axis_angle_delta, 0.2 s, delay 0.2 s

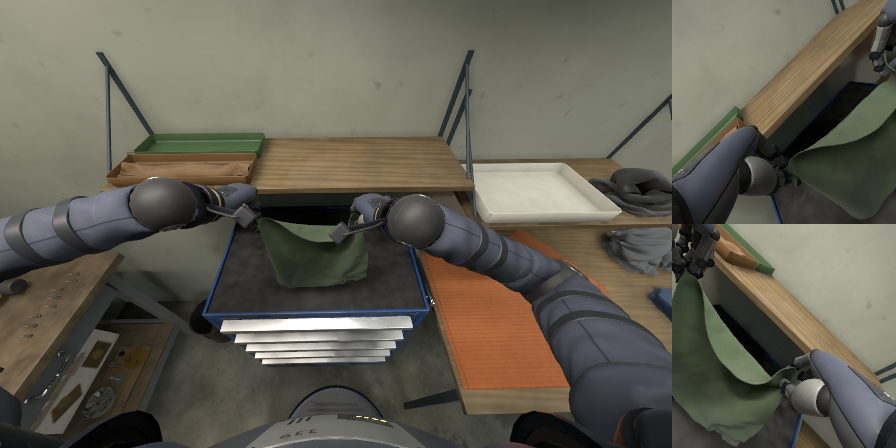R 465 -58 1243, 17 5 -98, 95 25 18, 0, tips 19 64 116, 24 73 126, 4 43 123, -13 47 121, -28 49 109. L 479 188 1257, 16 -4 -99, -96 24 -16, 0, tips 12 -43 125, 20 -50 126, 5 -52 126, -13 -47 122, -27 -49 109. Base. Head 0 49. Camera 129 0 1645, 66 0 -75, 0 -100 0

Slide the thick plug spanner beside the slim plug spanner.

right position: 0.0 0.0 -0.2; thumb: -0.2 0.3 -0.2; index: -0.1 -1.0 -0.2; middle: 0.1 -0.1 -0.1; ring: 0.0 0.0 0.0; little: 0.0 0.0 0.0
left position: 0.0 0.0 -0.1; rotation: -0.41 -0.41 0.81 1.2; thumb: 0.6 -2.5 -1.1; index: 0.0 1.5 -0.6; middle: 0.0 0.8 -0.4; ring: 0.0 0.0 0.0; little: 0.0 0.0 0.0
base: 0.0 0.0 0.0
head: 0.0 -0.1
